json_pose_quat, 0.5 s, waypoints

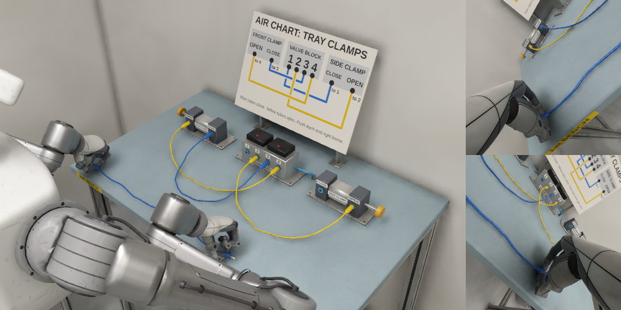R 471 -150 6, 0 -32 -95, 100 0 0, 0, tips 18 41 122, 20 62 123, 7 47 70, -11 45 62. L 473 402 6, -1 32 -95, -100 0 1, 0, tips 18 -41 122, 19 -63 122, 7 -47 69, -11 -45 61. Base. Camera -166 -793 1021, 57 55 -61, 67 -74 -3
{"right": {"position": [0.471, -0.150, 0.006], "rotation": [0.117, 0.699, 0.696, -0.115], "gripper": 0.000, "thumb": [0.018, 0.041, 0.122], "index": [0.020, 0.062, 0.123], "middle": [0.007, 0.047, 0.070], "ring": [-0.011, 0.045, 0.062]}, "left": {"position": [0.473, 0.402, 0.006], "rotation": [0.113, -0.697, 0.698, 0.119], "gripper": 0.000, "thumb": [0.018, -0.041, 0.122], "index": [0.019, -0.063, 0.122], "middle": [0.007, -0.047, 0.069], "ring": [-0.011, -0.045, 0.061]}, "base": [0.000, 0.000, 0.000]}

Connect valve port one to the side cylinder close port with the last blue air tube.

{"right": {"position": [0.504, -0.155, 0.058], "rotation": [0.111, 0.661, 0.732, -0.123], "thumb": [0.019, 0.052, 0.118], "index": [0.021, 0.053, 0.119], "middle": [0.007, 0.049, 0.067], "ring": [-0.011, 0.047, 0.059]}, "left": {"position": [0.510, 0.381, 0.060], "rotation": [0.108, -0.662, 0.730, 0.130], "thumb": [0.019, -0.052, 0.118], "index": [0.021, -0.053, 0.118], "middle": [0.007, -0.049, 0.066], "ring": [-0.011, -0.046, 0.059]}}
